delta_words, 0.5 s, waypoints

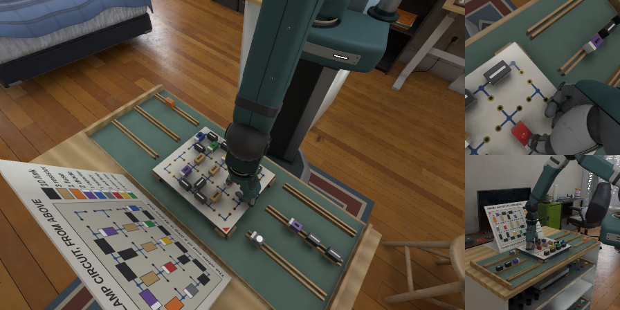R 23 531 268, -50 80 34, 66 60 -45, 17, tips 16 43 123, 23 75 99, 5 76 103. Base. Camera 599, 4 83 56, 100 -5 0

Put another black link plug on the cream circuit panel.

R up 38 close 4t495504498i500500500m500500500 B500500500
